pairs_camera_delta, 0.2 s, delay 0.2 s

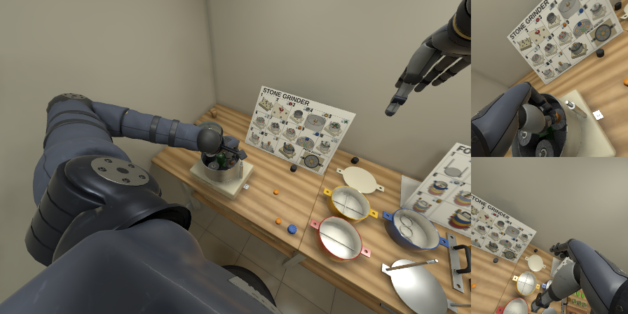R 319 -121 344, 0 62 78, 64 -60 48, 96, tips 15 -12 123, 21 106 124, 4 106 125, -13 107 122, -28 104 102. L -15 6 706, 1 61 79, -47 70 -54, 0, tips 15 -40 124, 17 -51 125, 6 -43 69, -10 -41 62, -22 -40 55. Base. Head 40 52. Camera 712, 0 -62 -78

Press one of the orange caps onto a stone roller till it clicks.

R: position x=+1 y=-2 z=+3 rotation rx=-0.2 ry=+0.0 rz=+0.0 thumb thumb_x=+0 thumb_y=+0 thumb_z=+0 | L: position x=-1 y=+3 z=+4 rotation rx=-0.5 ry=+0.0 rz=+0.0 thumb thumb_x=+1 thumb_y=-7 thumb_z=-2 index index_x=+1 index_y=+8 index_z=-3 middle middle_x=+0 middle_y=+0 middle_z=+0 ring ring_x=+0 ring_y=+0 ring_z=+0 little little_x=+0 little_y=+0 little_z=+0 | base forward=+0 left=+0 turn_left=+0.0 | head pan=-0.1 tilt=+0.0
